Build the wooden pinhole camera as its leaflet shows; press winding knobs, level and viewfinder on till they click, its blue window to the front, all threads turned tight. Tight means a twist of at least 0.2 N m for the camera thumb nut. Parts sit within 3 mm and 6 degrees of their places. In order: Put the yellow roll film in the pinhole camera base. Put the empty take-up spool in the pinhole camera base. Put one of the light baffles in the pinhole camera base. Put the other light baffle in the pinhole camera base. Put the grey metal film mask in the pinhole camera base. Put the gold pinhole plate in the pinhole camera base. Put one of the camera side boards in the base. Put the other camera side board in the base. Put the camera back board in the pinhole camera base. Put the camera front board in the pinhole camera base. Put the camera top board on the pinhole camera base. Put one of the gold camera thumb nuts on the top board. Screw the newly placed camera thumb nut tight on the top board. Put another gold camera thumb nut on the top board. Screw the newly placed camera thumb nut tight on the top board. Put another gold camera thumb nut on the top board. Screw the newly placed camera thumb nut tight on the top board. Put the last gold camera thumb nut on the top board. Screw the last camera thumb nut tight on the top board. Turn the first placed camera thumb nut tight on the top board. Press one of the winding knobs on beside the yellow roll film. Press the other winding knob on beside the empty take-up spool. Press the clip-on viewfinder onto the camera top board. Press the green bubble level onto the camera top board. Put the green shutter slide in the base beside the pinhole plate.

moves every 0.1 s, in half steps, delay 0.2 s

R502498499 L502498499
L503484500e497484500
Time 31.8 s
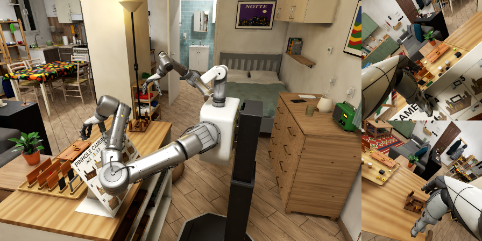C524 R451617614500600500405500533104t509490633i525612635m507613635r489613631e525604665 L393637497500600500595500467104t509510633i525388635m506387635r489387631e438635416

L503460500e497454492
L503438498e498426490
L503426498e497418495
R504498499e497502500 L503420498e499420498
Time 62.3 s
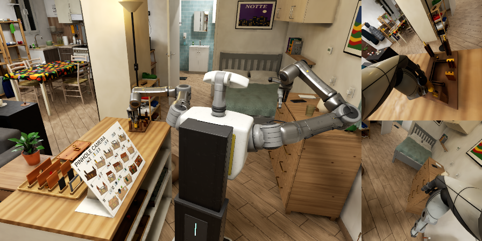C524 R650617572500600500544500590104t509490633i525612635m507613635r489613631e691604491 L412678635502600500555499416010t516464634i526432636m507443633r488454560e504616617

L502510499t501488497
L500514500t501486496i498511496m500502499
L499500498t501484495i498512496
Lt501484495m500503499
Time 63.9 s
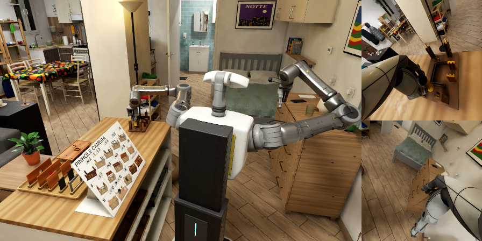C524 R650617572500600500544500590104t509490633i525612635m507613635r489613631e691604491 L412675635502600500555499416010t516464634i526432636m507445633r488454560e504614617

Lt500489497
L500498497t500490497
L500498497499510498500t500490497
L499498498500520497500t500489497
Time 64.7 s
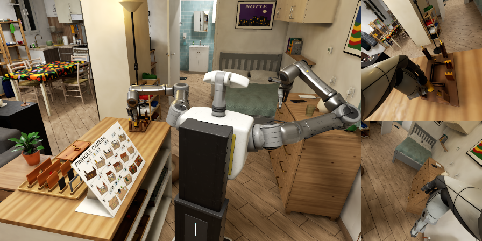C524 R650617572500600500544500590104t509490633i525612635m507613635r489613631e691604491 L411675635505600500542498409010t516464634i525432636m507445633r488454560e499613617

L496500498500536493500t500484494i498514495e457492498
L496498498503534493500t500485495
L496498498503534493500t500487496i498513496
L496500498500534493500t500488496i498512496m499500500
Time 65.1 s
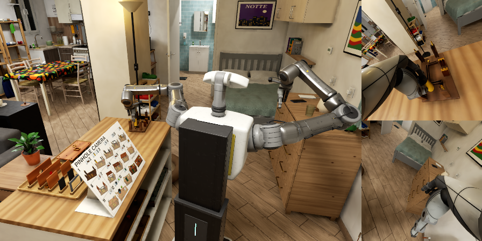C524 R650617572500600500544500590104t509490633i525612635m507613635r489613631e691604491 L411675635509600498517496402009t516464634i526432636m507445633r488454560e490613617

L497500500500532493500t500487496
L497500500501528494500t500488496m500499500
L499498498502518496500t501487496m500501499
L499498496502508499500t501485496i497513496m500502499
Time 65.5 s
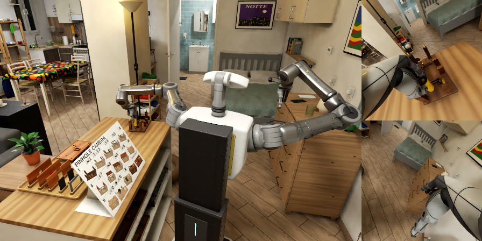C524 R650617572500600500544500590104t509490633i525612635m507613635r489613631e691605491 L410676636513599495494496400009t516464634i526432636m506445633r488454560e481613617

Lt501487496i497512496m500501499
Lt500490497i498511497m500499501
Lt500490497m500498501
L500500497t500490497
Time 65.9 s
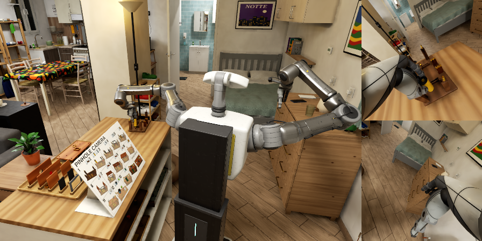C524 R650617572500600500544500590104t509490633i525612635m507613635r489613631e691605491 L410676635513599495488497401009t516464634i525432636m506446632r488454560e478613616

L500506497499500498500t500490497
L500508497t500494499i498507498m500498501
L500508497t500494499
L500508497t500494498r500500501
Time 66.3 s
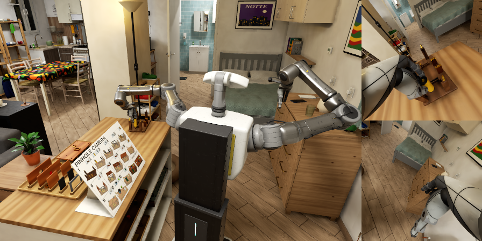C524 R650617572500600500544500590104t509490633i525612635m507613635r489613631e691605491 L410677635514599495488496401010t516464634i526432636m506444633r488454560e478613616

L502508499t500493498
L502508499t500493498
L500508497t500493498
L500512497t500492497i499508497m500501499
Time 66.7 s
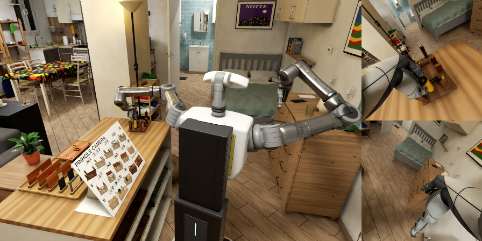C524 R650617572500600500544500590104t509490633i525612635m507613635r489613631e691605491 L410679636514599495488496401011t516465634i525432636m506442634r488454561e477615616

L502514499t500490497i499509497m500502499
L502510499t500488497i499509497m500502499
Lt500486496i499510497m500503499
L500500497t500485496
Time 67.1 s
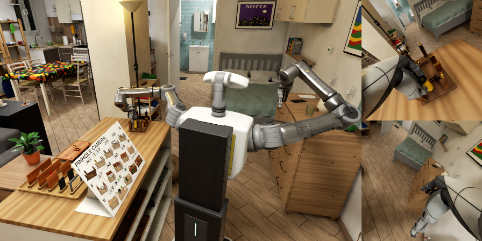C524 R650617572500600500544500590104t509490633i525612635m507613635r489613631e691605491 L410681635514599495488496401010t516465634i525433635m506444633r488454561e477616616

Lt500485496i498511497m500502499r500500499
Lt500486495i497512496m500502499
L499498498t500486496i497513496
L499496498t500486496i498514496
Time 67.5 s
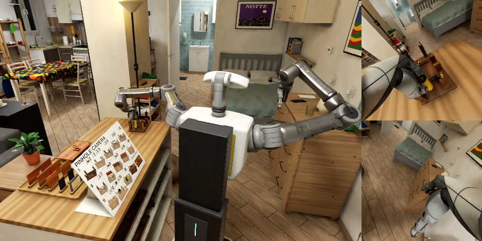C524 R650617571500600500544500590104t509490633i525612635m507613635r489613631e691605491 L410681635514599495488496401006t517462634i526432636m506446632r488454560e477616616

L500496500497500500500t500485495
L498496501496500498500t500486496m500499501
L498496501496500498500t500492498i497511497m500498502
Lt500495498i497509497m500497502
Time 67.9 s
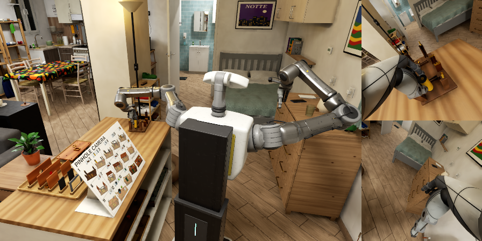C524 R650617572500600500544500590104t509490633i525612635m507613635r489613631e691605491 L410681636515599493488495401007t516463634i527432636m506447632r488454560e477616616

Lt500494498i498509497r500500501
Lt500493498
Lt500492498
Lt500492498i499507498
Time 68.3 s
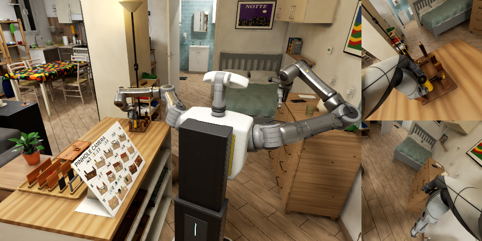C524 R650617572500600500544500590104t509490633i525612635m507613635r489613631e691605491 L410680636515598492488494401010t516465634i526433636m506445634r488454560e477616616

Lt500491498
L502498499
L502500499
L500502497
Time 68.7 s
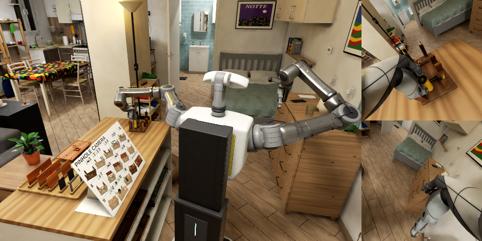C524 R650617572500600500544500590104t509490633i525612635m507613635r489613631e691604491 L410680636515599492488494401010t516465635i526433636m506444634r488454561e477616616

L500502497
hold
hold
L500498497
